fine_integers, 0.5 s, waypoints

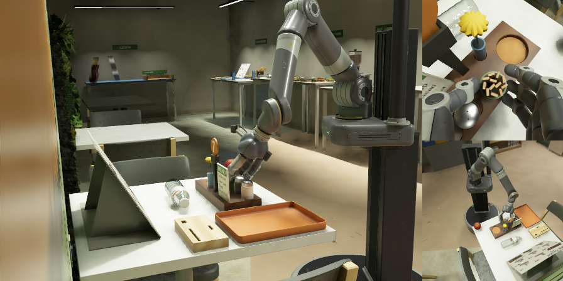R 516 281 811, 49 -29 -82, -49 -87 2, 43, tips 0 -33 176, 30 28 177, 0 33 178, -30 29 178. Base. Camera 482 1779 1214, 7 -98 -18, -100 -7 -3
51619,28135,81132,27586,-7080,8631,4296,0,-3331,17608,3034,2835,17737,0,3295,17845,-3034,2874,17766,0,0,0

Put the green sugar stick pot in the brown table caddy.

51625,28153,80516,27594,-7067,8633,2837,0,-3020,17506,3034,2849,17734,0,2800,17733,-3034,2911,17762,-7,2,-5
